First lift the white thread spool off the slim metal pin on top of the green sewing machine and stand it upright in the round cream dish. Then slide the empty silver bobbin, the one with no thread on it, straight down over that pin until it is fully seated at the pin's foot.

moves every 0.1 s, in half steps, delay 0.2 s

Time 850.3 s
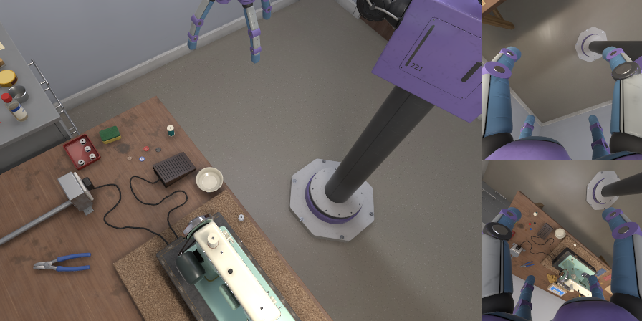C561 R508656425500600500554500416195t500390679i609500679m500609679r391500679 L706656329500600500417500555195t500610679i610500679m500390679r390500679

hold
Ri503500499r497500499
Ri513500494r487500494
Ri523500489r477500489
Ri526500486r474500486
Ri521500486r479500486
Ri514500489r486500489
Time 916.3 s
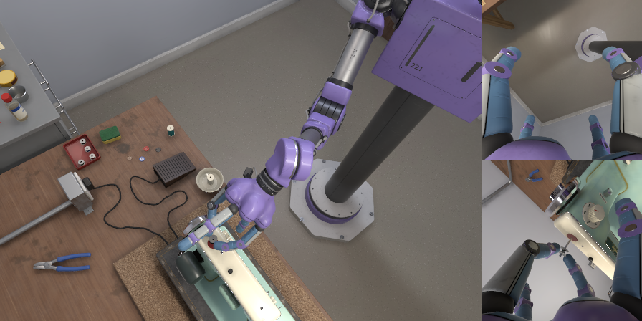C561 R502711308439564453561499421016t500482679i628500671m500518679r368500669 L706656329500600500417500555195t500610679i610500679m500390679r390500679

R500506500
R500508500
R500508500
R500508500
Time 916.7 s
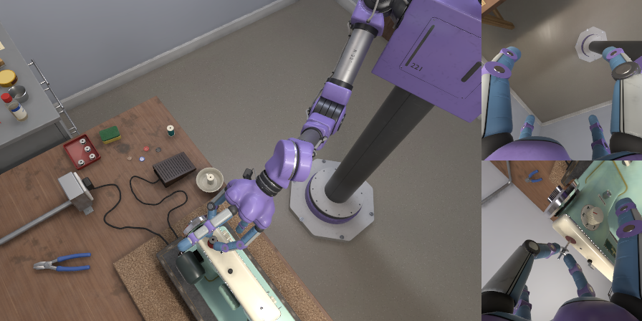C561 R502712308439564453561500421016t500483679i628500671m501519679r365500667 L706656329500600500417500555195t500610679i610500679m500390679r390500679

R500508500
R500508500
R500508500
R500508500m499495497
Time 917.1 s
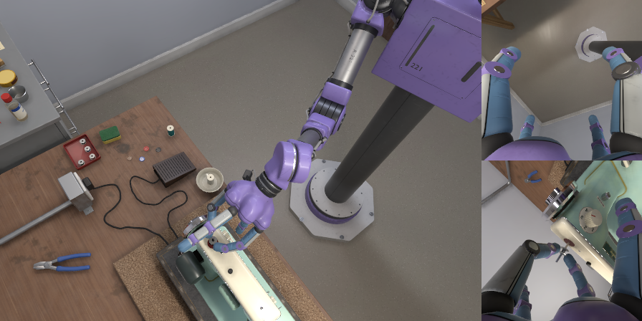C561 R502714308439564453561499421016t500483678i628500671m501519679r365500667 L706656329500600500417500555195t500610679i610500679m500390679r390500679

R500506500
R500506500
R500506500
R500506500
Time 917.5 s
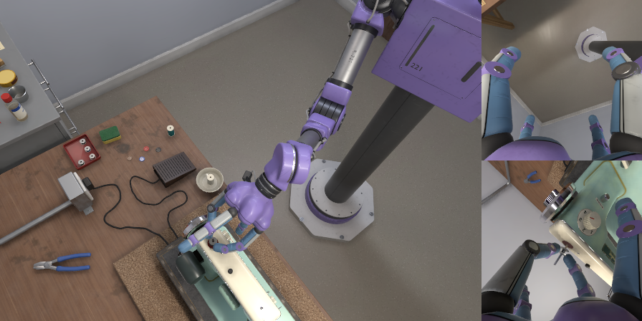C561 R502715308439564453561499421016t500483679i628500671m500518679r365500667 L706656329500600500417500555195t500610679i610500679m500390679r390500679

R500506500
R500506500
R499504502
R499504502
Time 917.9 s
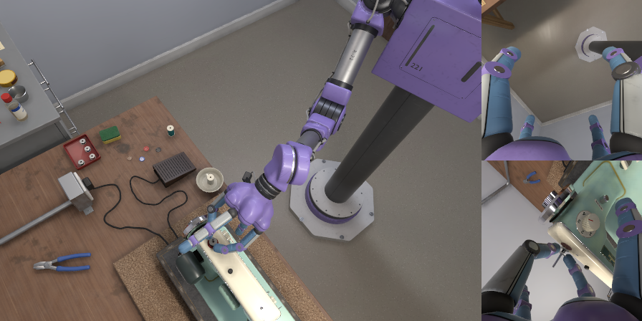C561 R502717308439564453561499421016t500483679i628500671m500518679r365500667 L706656329500600500417500555195t500610679i610500679m500390679r390500679

hold
R500502500
hold
R500502500
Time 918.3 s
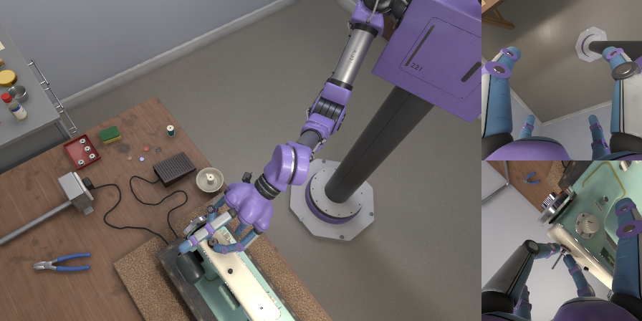C561 R502717308439564453561499421016t500483679i628500671m500518679r365500667 L706656329500600500417500555195t500610679i610500679m500390679r390500679

hold
R500502500
R501502498
R501504498
hold
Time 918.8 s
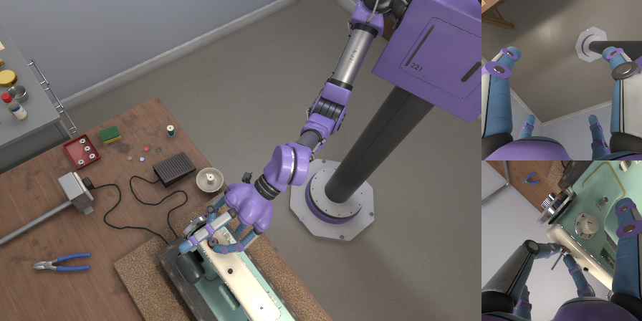C561 R502718308439564453561499421016t500483679i628500671m500518679r365500667 L706656329500600500417500555195t500610679i610500679m500390679r390500679

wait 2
R500502500
R500504500
hold
R500500500m502494497
Rt500504498i497500501m502493497r501500500
Ri496500502r501500501
Ri496500502r501500501
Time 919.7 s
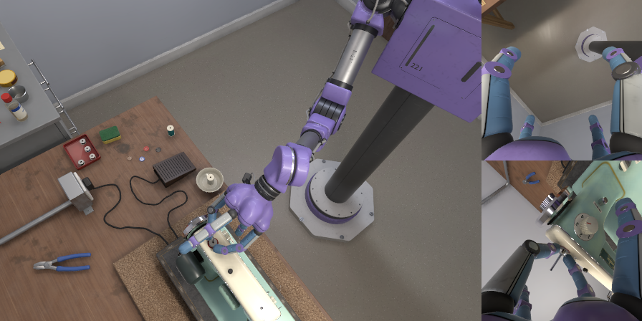C561 R502718308439564453561500421016t500483678i628500671m499518679r365500667 L706656329500600500417500555195t500610679i610500679m500390679r390500679

hold
hold
Rt500503498i499500501m501495497
Rt500501499m500498499
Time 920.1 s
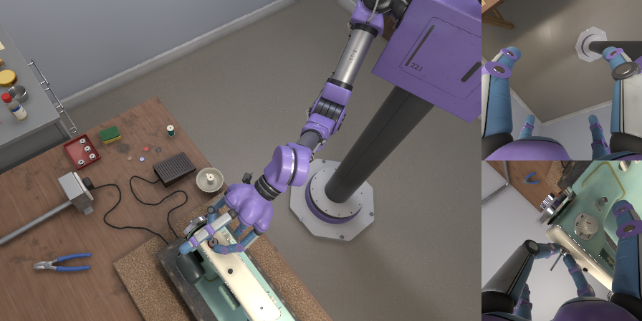C561 R502718308439564453561499421016t500483678i624500673m500518679r368500669 L706656329500600500417500555195t500610679i610500679m500390679r390500679

Rt500499500i501500500m500501500r501500500
Rt500497500m500503500
Rt500495500m500505500
Rt500488500i509500494m500511500r493500495
Rt500487500i514500491m500509500r490500493
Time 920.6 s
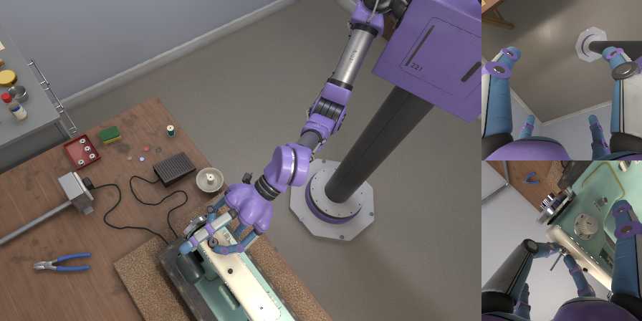C561 R502718308439564453561499421020t500480678i625500673m500520679r369500669 L706656329500600500417500555195t500610679i610500679m500390679r390500679

Rt500489500i515500490r489500492
Ri512500491r493500494
Rt500499501r496500496
Rt500503500i505500496r496500497
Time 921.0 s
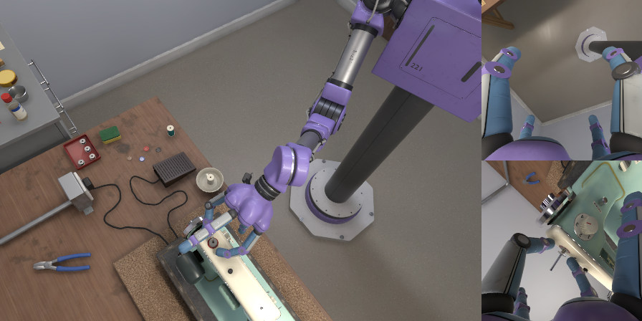C561 R502718308439564453561500421043t500467678i640500663m500529679r358500661 L706656329500600500417500555195t500610679i610500679m500390679r390500679

R500498500t500504500i503500497r495500496
Rt500504500
Ri503500497r499500499
Ri504500496r499500499
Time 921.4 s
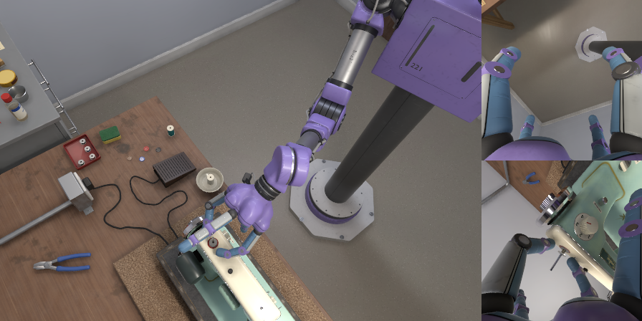C561 R502718308439564453561500421041t500469678i643500660m500530679r354500658 L706656329500600500417500555195t500610679i610500679m500390679r390500679

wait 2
R500498500i503500497
R500496500
R503492504
R504490505i503500497
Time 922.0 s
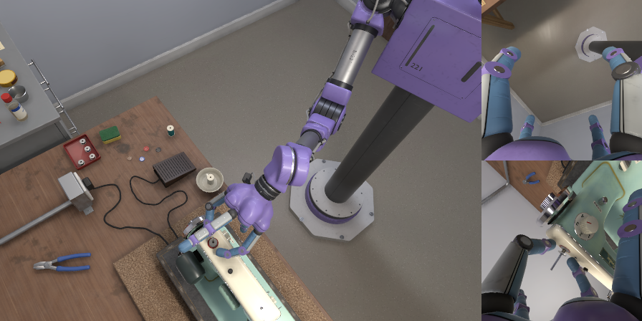C561 R502718308439564453561499421039t500471679i643500660m500530679r355500659 L706656329500600500417500555195t500610679i610500679m500390679r390500679

R509484505
R511480506
R513476509i503500497
R514474512
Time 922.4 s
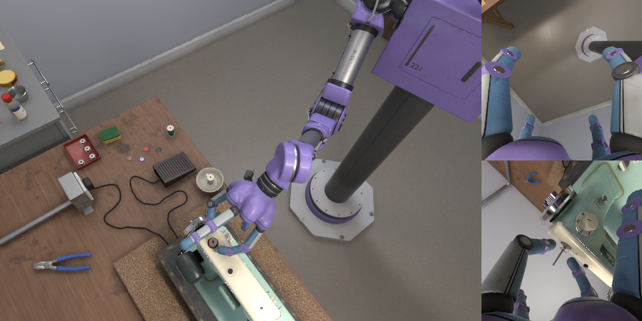C561 R503715309439564453561499421039t500471679i641500662m500530679r355500659 L706656329500600500417500555195t500610679i610500679m500390679r390500679

R518472517i503500497
R520470522i503500497
R522468527i506500494
R521466529
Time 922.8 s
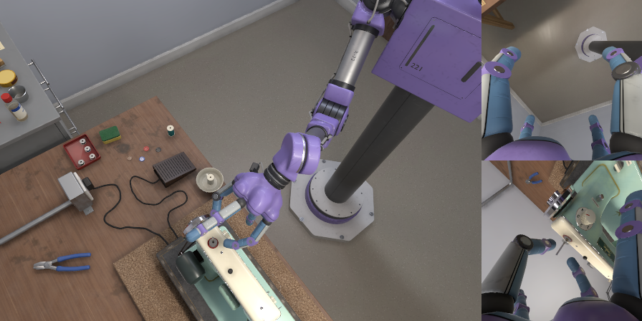C561 R507709312439564453561499421039t500471679i640500663m500530679r355500659 L706656329500600500417500555195t500610679i610500679m500390679r390500679

R520464531i507500494
R517466532
R514468533i503500497
R511472535i503500497
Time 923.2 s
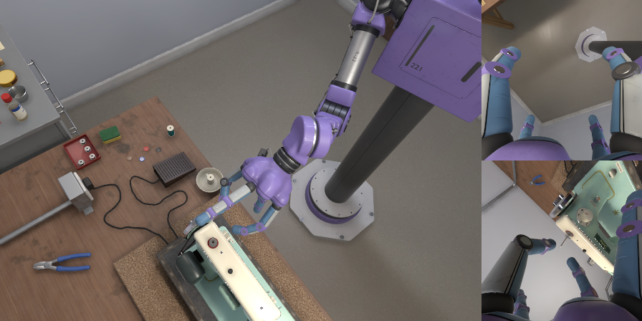C561 R511702319439564453561499421039t500471679i642500661m500530679r355500659 L706656329500600500417500555195t500610679i610500679m500390679r390500679

R506472535i503500497
R503472533
R503474529
R500482525i505500496
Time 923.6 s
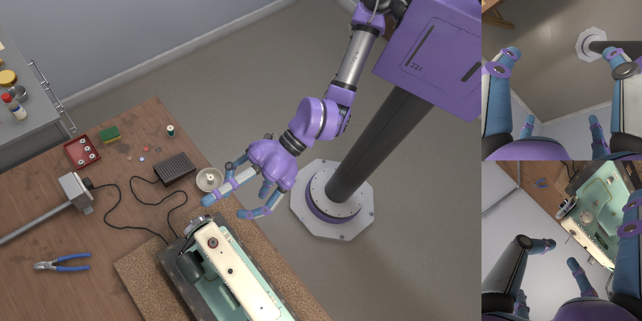C561 R513695326439564453561499421039t500471679i643500661m500530679r355500659 L706656329500600500417500555195t500610679i610500679m500390679r390500679

R500490518
R501494512i502500498
hold
R499500502
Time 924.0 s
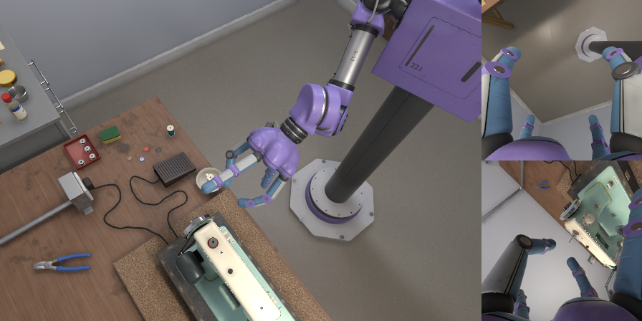C561 R514692331439564453561499421039t500471679i646500657m500530679r355500659 L706656329500600500417500555195t500610679i610500679m500390679r390500679

hold
hold
hold
hold
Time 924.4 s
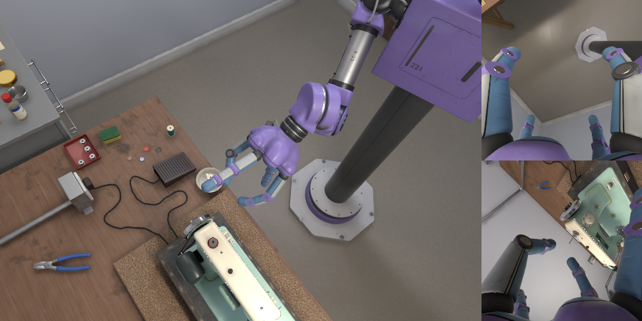C561 R514692332439564453561499421039t500471679i646500657m500530679r355500659 L706656329500600500417500555195t500610679i610500679m500390679r390500679

hold
hold
hold
hold
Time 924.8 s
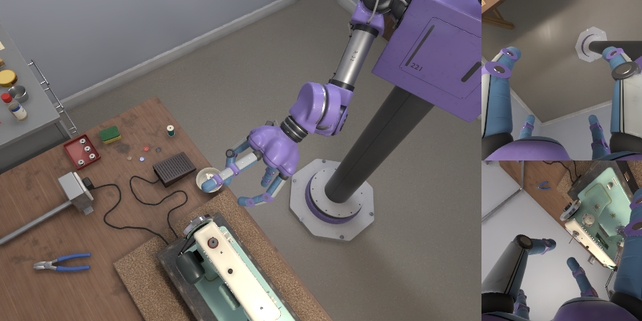C561 R514692331439564453561499421039t500471679i646500657m500530679r355500659 L706656329500600500417500555195t500610679i610500679m500390679r390500679

hold
hold
hold
hold
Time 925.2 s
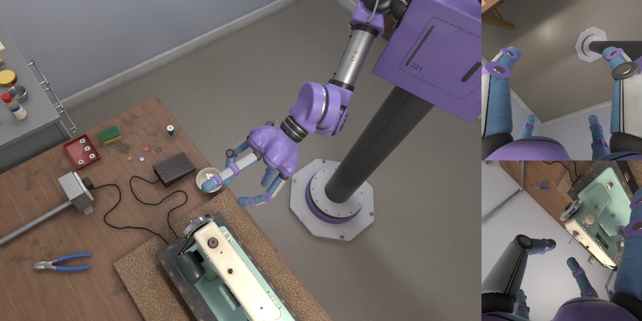C561 R514692331439564453561499421039t500471679i646500657m500530679r355500659 L706656329500600500417500555195t500610679i610500679m500390679r390500679

done
